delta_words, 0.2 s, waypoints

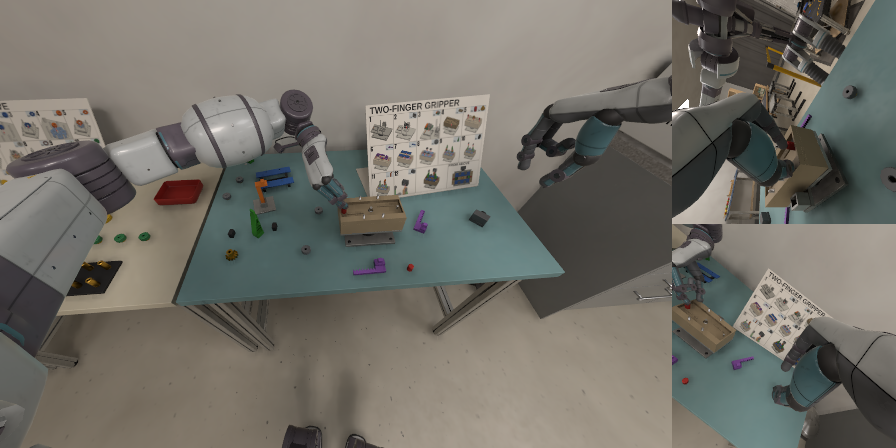R 381 261 348, 0 100 0, -26 0 97, 16, tips 21 33 154, 23 84 155, 9 54 93. L 18 436 449, 60 80 -9, -7 17 98, 9, tips 20 -37 153, 23 -80 155, 9 -54 93. Base. Head 11 51. Camera 561, 0 77 63, 100 0 0

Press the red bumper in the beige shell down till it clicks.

R left 38 down 40 near 9 tipaway 1 ccw 7 open 2t500498500i499501500m500500499 L left 6 up 17 away 2 ccw 8 tipleft 3 open 1t503503501i500502500m500500500 B500500500
